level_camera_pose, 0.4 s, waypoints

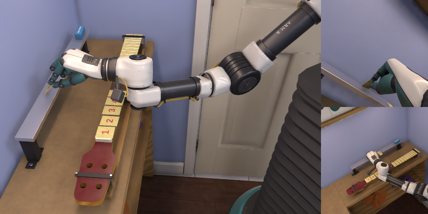R -274 495 659, -78 62 7, -61 -79 5, 0, tips 15 40 125, 17 52 126, 6 44 68, -10 41 61, -21 40 55. Base. Camera 617, 0 66 75, 100 0 0
R431624415422562507439421505000t500500500i500500500m500500500r500500500l500500500 B500500500

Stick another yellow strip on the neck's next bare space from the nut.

R432621415422562506439421505000t501505498i500495498m500500501 B500499501
